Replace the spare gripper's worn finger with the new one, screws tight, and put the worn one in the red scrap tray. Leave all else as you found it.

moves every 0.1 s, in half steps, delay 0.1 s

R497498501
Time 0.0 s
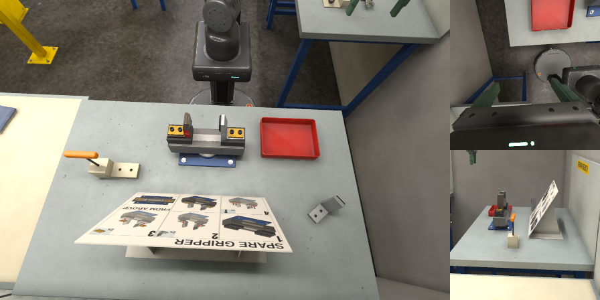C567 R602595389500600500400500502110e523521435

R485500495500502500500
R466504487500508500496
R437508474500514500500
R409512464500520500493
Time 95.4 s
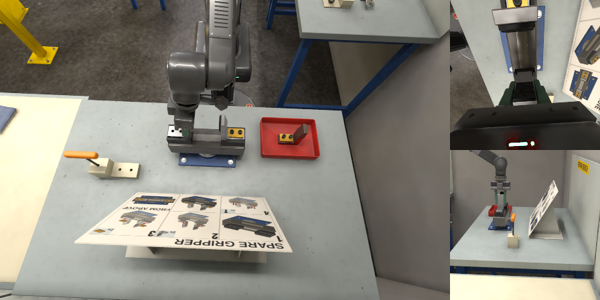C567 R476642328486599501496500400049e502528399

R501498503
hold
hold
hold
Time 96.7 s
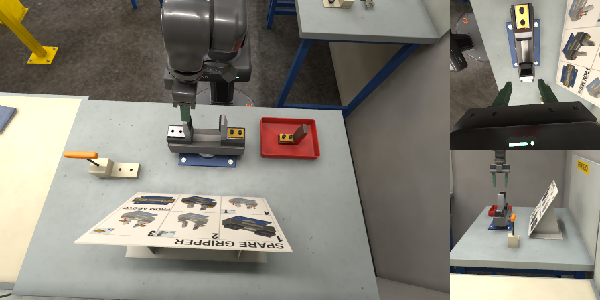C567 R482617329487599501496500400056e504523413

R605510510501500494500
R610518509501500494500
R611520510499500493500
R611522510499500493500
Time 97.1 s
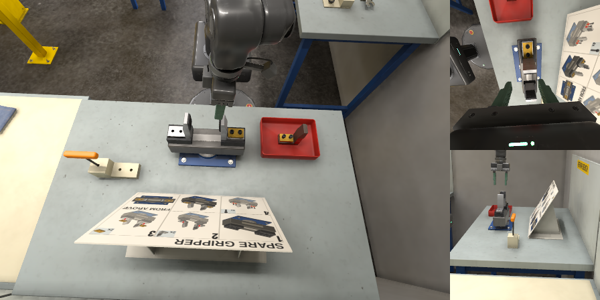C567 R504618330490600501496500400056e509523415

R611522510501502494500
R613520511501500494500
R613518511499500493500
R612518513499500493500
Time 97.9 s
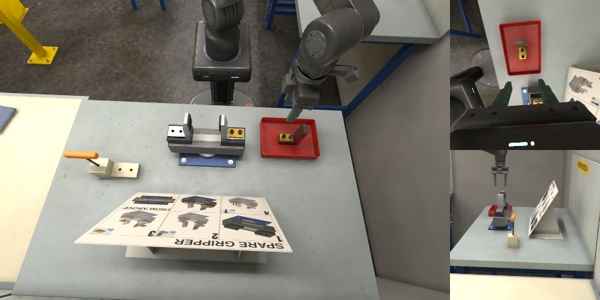C567 R552628335498600500496500400056e524526410

R533582504
R514582502
R501570503
R497542503
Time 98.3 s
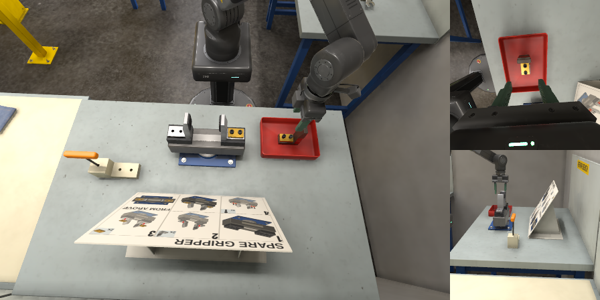C567 R561645335499600501496501400056e532531403

R495518502
R497506501
hold
hold
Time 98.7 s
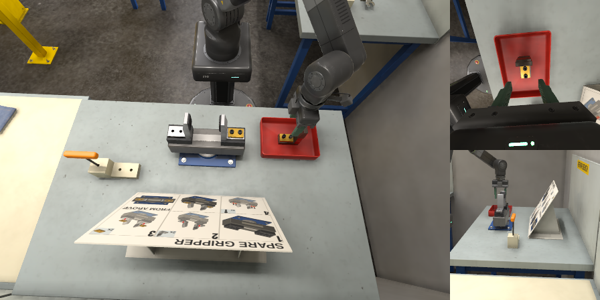C567 R561651335500600500496500400056e534532400

hold
hold
R497498501
R495498502
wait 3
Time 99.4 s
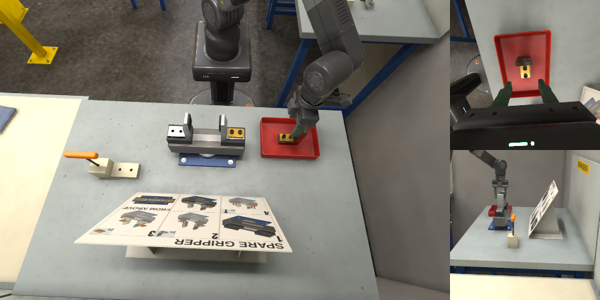C567 R561651335500600500496500400056e534532400

R497516501500500500497
R497536501500500500504
R500562500
R499576502
R499572502
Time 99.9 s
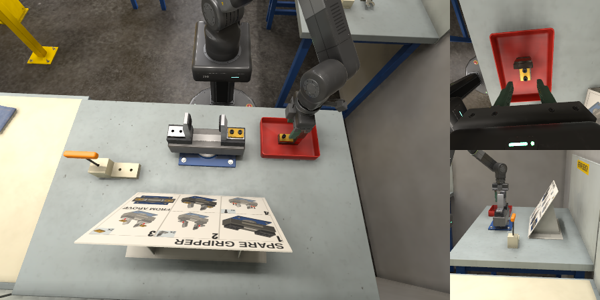C567 R561659335499600501496501400050e537535396

R499556502
R498536504
R498518504
R497508501
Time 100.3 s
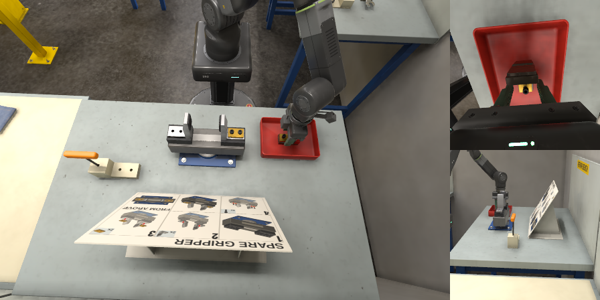C567 R561672335499600501496501400050e542541389

R497504501
hold
hold
R497498501498500499460
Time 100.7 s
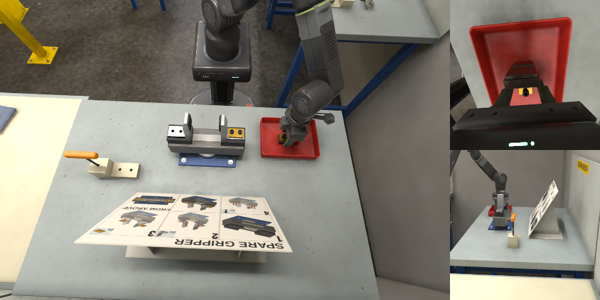C567 R561674335500600500496500400050e542542389

R497498501498500499460
R499498502500500500460
hold
hold
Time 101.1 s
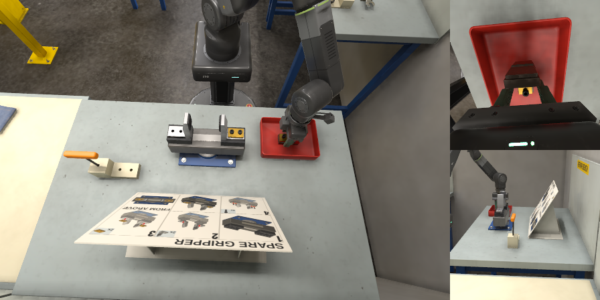C567 R561674335500600500496500400039e542542389

R497498501500500500471
hold
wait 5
R499488502
R497474501
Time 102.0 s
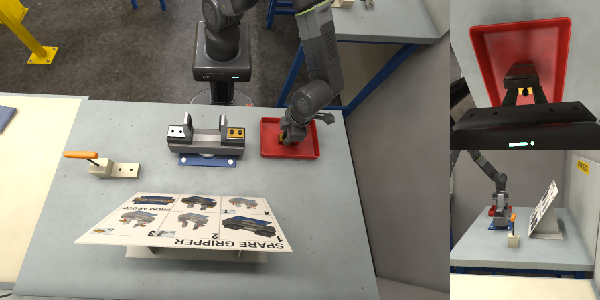C567 R561674335500600500496500400029e542542389

R495450502
R493426501
R493404501
R494390499
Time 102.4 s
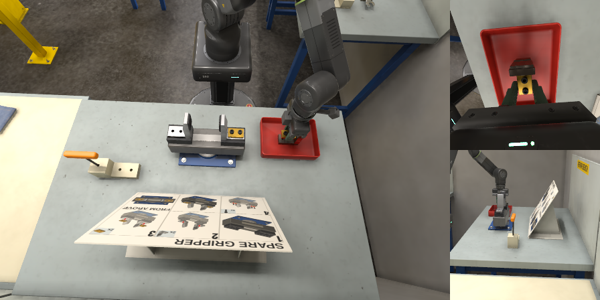C567 R560664335500600500496500400029e538537394

R496384500
R496384500
R490390498
R477400497
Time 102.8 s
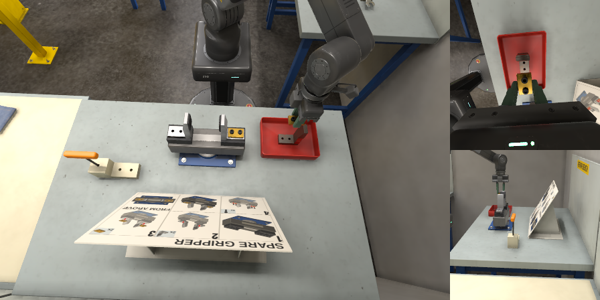C567 R560639335500600500496500400029e529529406

R453422497
R427444496
R404466494
R391480493
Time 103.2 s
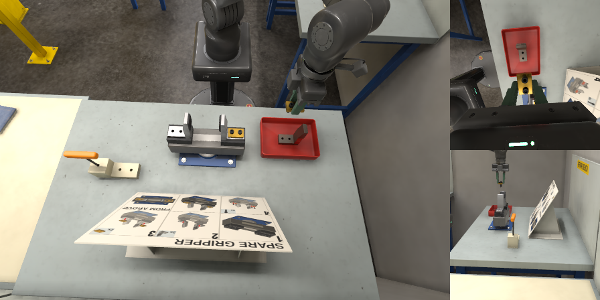C567 R550621334500600500496500400029e521525413

R388484492
R387484493
R384486494
R383484496
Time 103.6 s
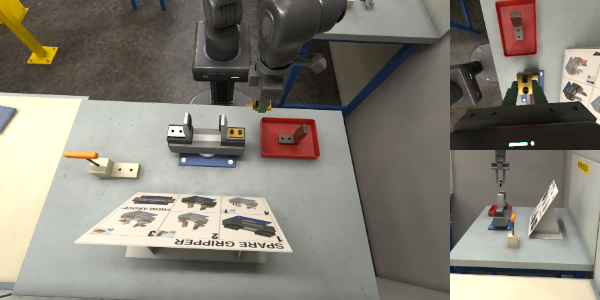C567 R526618332500600500496500400029e512523416

R383482496
R384482494
R385480493
R385482493
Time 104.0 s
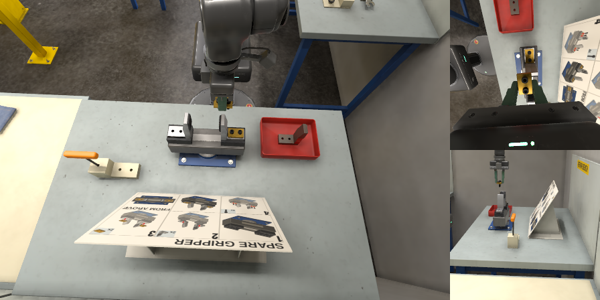C567 R500614331500600500496500400029e506522417

R387486493
R391494493
R410514495
R436542496
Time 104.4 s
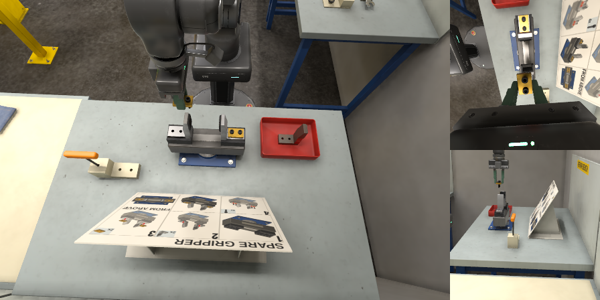C567 R475611330500600500496500400029e500523414

R467574496
R488594497
R499592497
R502574501
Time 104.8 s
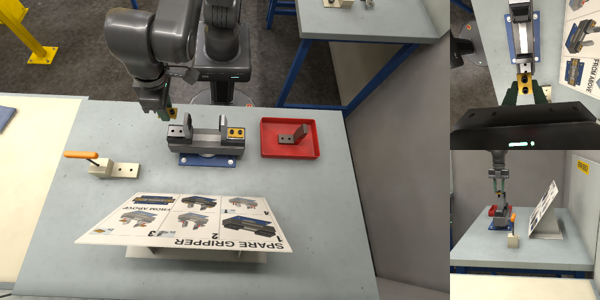C567 R466626329500600500496500400029e496526405

R503546503
R502520505
hold
hold
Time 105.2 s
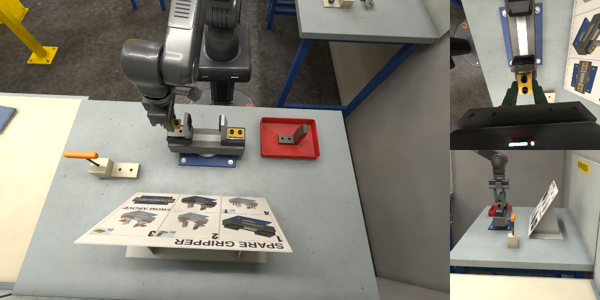C567 R466638329500600500496500400029e496528400

hold
hold
hold
R504498502
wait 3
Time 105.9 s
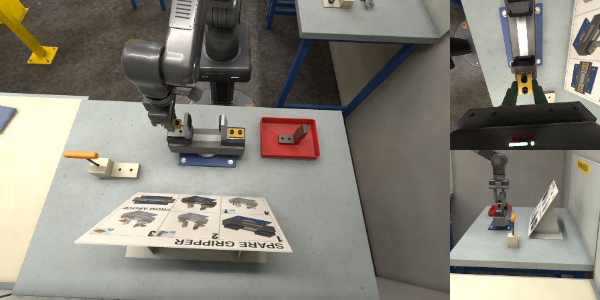C567 R466638329500600500496500400029e496528400

R504504500
R510510498
R510512498
R504508502
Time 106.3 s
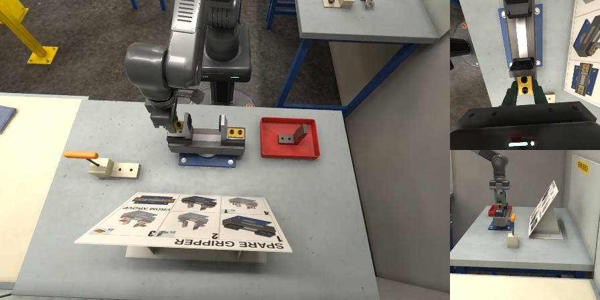C567 R468639328500600500496500400029e496528399

hold
hold
R501498503
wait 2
R499498502498502499500
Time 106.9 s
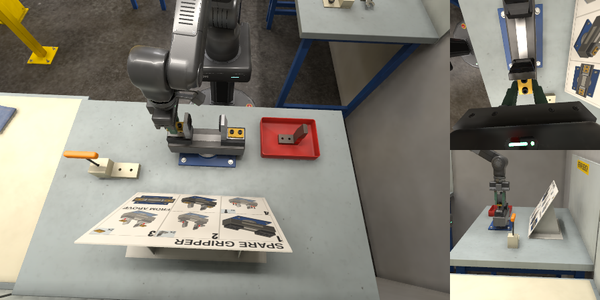C567 R468640328500600500496500400029e496529399

R497500501
R497502501
R499502502
R499506502
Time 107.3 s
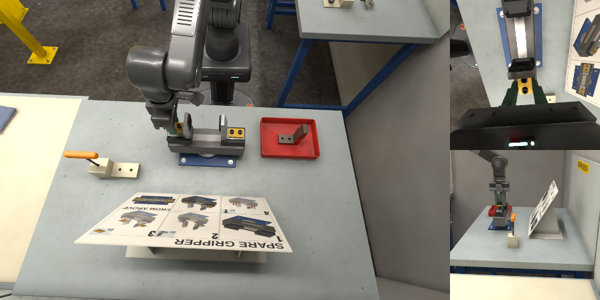C567 R467641328500600499495499400029e496529398

R501512503
R501514503
R501514503
R501514503
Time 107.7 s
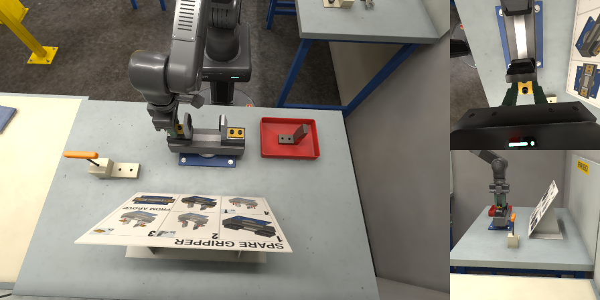C567 R467644328500600500495500400029e495529397

R501512503
R501508503
R501504503500502500500
R501502503
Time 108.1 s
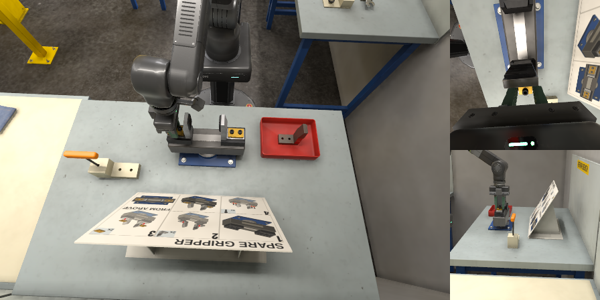C567 R467647328500600500495500400029e495530395

hold
R501500503
hold
hold
R501500503500500500521
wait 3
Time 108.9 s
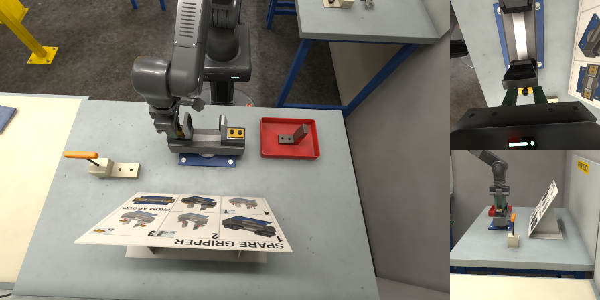C567 R467647328500600500495500400033e495530395

hold
hold
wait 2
R501480503
R499456502
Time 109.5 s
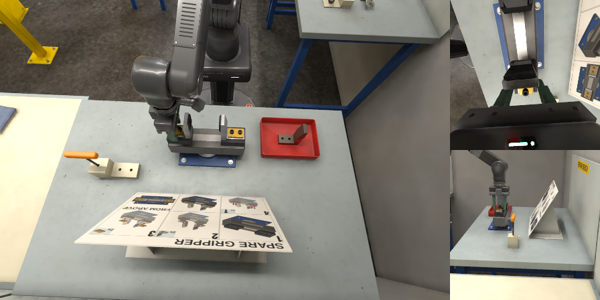C567 R467647328500600500495500400050e495530395

R498426504
R498406505
R496400505
R489406500
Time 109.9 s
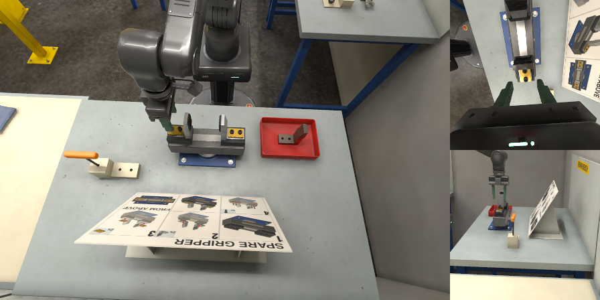C567 R467630329500600499495499400050e496527403

R471432491
R451462483500500500503
R426494474
R407516467500498500505
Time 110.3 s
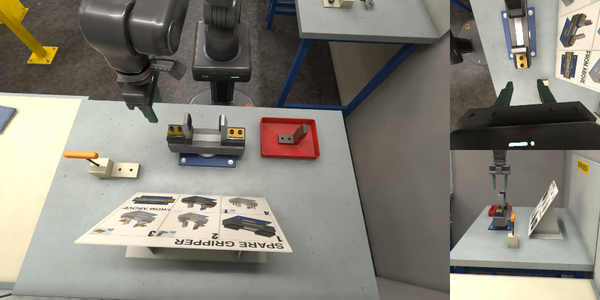C567 R459617326500600499495499400050e495526406

R397528465
R393530465
R394532464
R394532462500500500503
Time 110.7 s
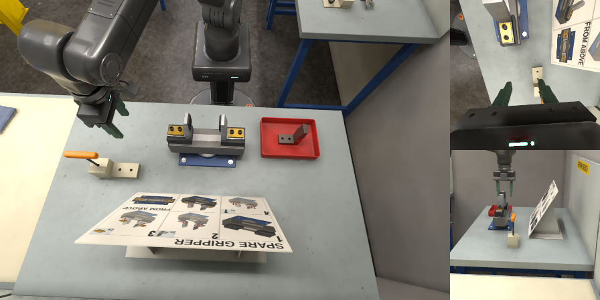C567 R435623318500600500495500400055e484533393

R394532464
R396532467499500502500
R414526473
R434520477
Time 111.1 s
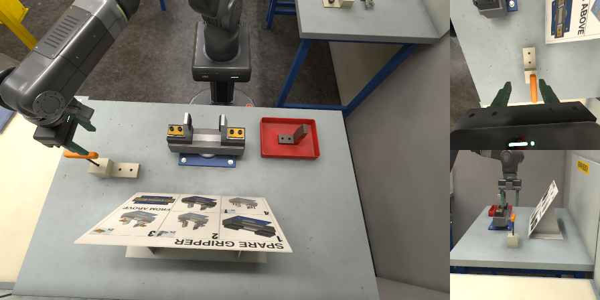C567 R412631310501600500496500400058e470545380

R461512485
R484504493499500502504
R496498498
hold
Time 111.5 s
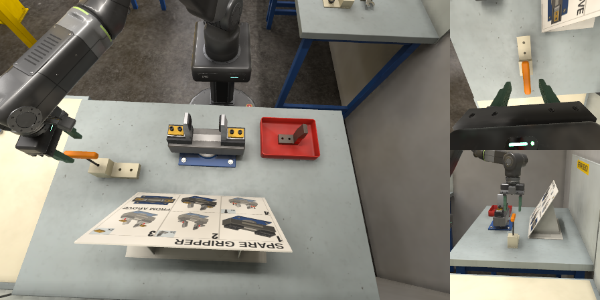C567 R404633307500600500496500400058e463553375

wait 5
R503498503500500500503
R504498502
hold
hold
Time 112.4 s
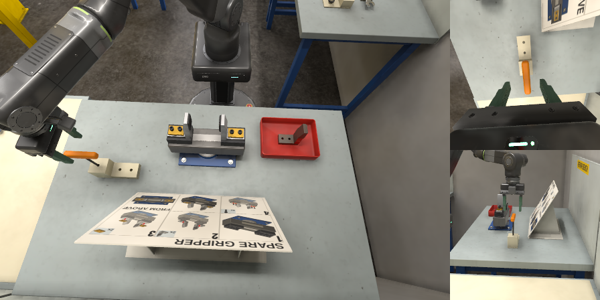C567 R404633307500600500496500400062e463553375

R503498503500500500495
hold
hold
hold
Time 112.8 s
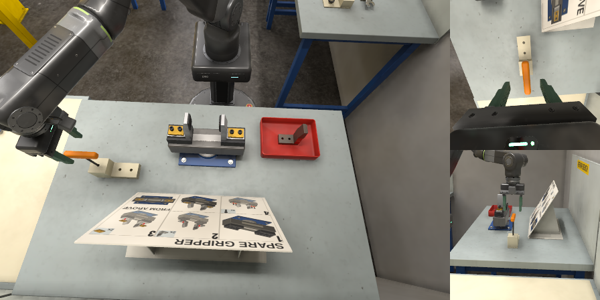C567 R404633307500600500496500400060e463553375

hold
R503518499500500500492
R503544497500500500481
R503572497
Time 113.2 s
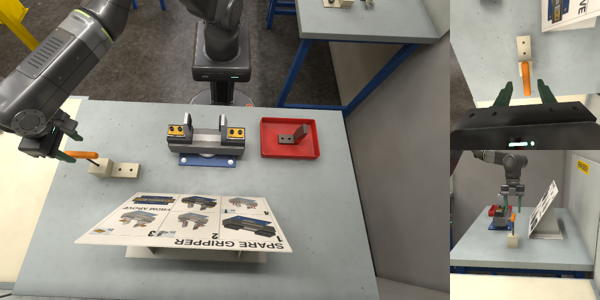C567 R404636306500600500496500400043e463553374

R503586499499500502495
R500584500
R500570500500500500500
R501546503
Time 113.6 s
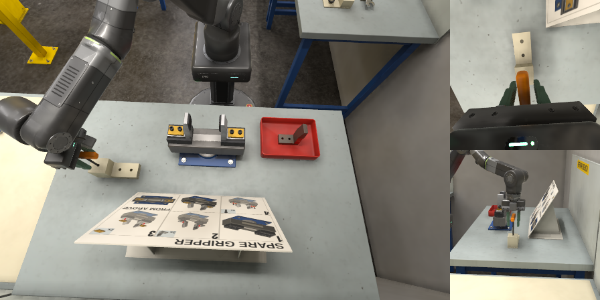C567 R404654306500600500496500400036e461558370

R503524503
R503508503
R504502502
hold
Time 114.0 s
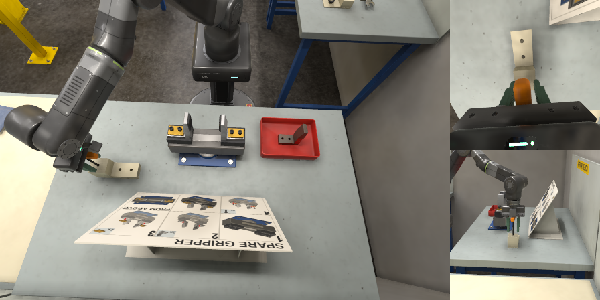C567 R404660306500600501496501400036e460561368

hold
R501498503500500500464
hold
hold
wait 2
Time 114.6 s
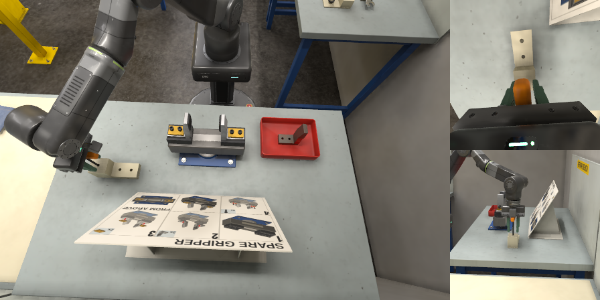C567 R404660306500600501496501400021e460561368

hold
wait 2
R502484501
R504464502
R505436504
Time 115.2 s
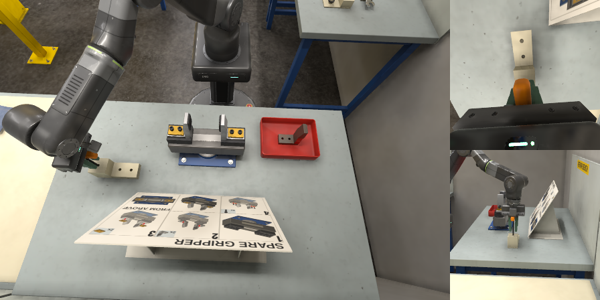C567 R404658306500600501496501400017e460561369

R505412504
R505396504
R505394502
R512400503500496500500
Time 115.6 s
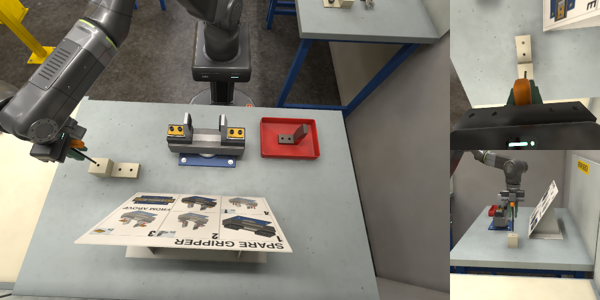C567 R405638306500600500496500400017e463555373

R525412509500488500500
R546432518500476500500
R569452526500466500500
R588470533500456500500
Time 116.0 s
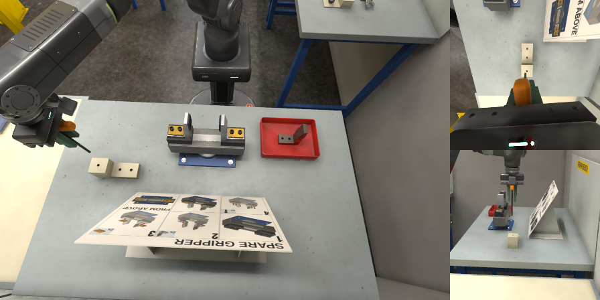C567 R412621308500600500509500400017e468547379

R601484538500448500500
R607492541500444500500
R608494542501444498500
R607492539501446498500
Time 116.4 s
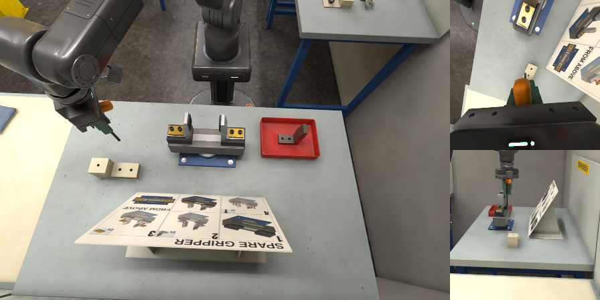C567 R434618316499600500547500412017e481535390

R606490538500446500500
R602494537500446500500
R596500536501450498500
R575506529501462498500
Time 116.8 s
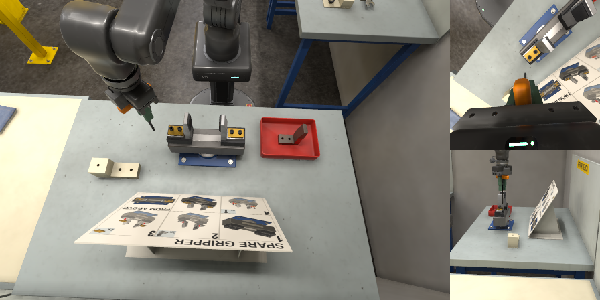C567 R457618324499600500579500438017e492527402

R552510521501474498500
R527508512501486498500
R511506505
hold
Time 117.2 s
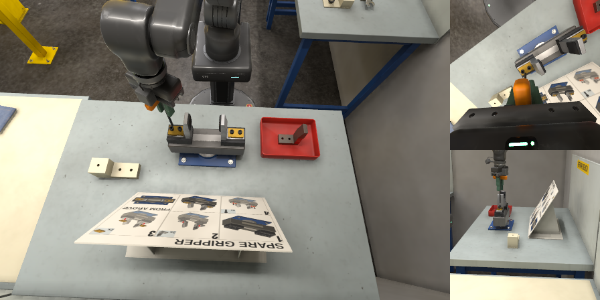C567 R467620328500600500588500453017e497525407

R501500503
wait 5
R499498502
hold
hold
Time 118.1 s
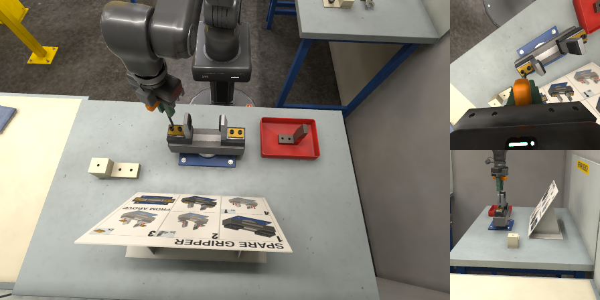C567 R467620328500600501588500453017e497525407

hold
R493506506
R488514508
R491514505
R497508503497500501500
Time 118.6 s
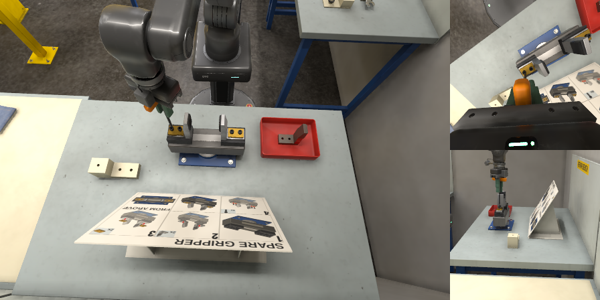C567 R465622329501600501588500453017e496525407

R498504504
hold
R501500503
hold
hold
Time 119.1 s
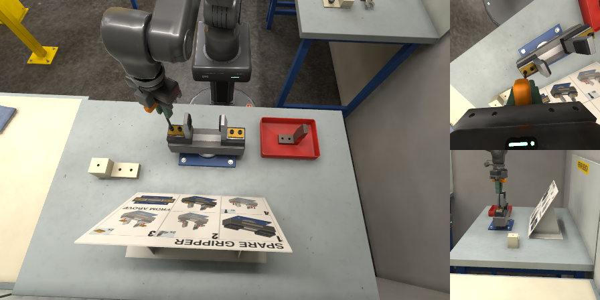C567 R465623329500600500588500453017e496525407

hold
R501508503
R500516504
R500512504
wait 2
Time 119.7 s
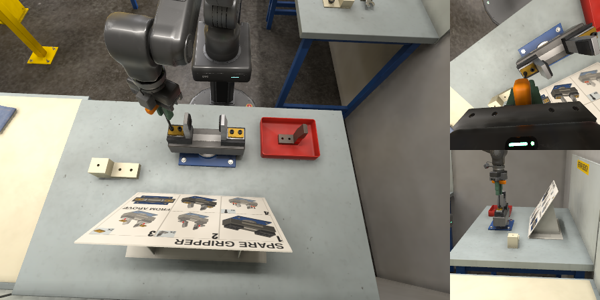C567 R465625329500600499588500453017e496526406

R501502503503548499500
R501502503503596499500
R501502503502614501500
R501504503502616501500
